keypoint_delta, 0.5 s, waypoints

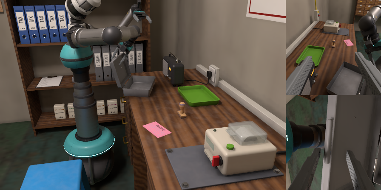R -171 390 1481, -52 81 28, 80 57 -16, 48. L 6 184 1721, 29 29 -91, -93 -13 -33, 80. Camera 588, -1 39 92, 100 2 0

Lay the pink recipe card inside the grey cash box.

R521465489497496503504501502 L500500500
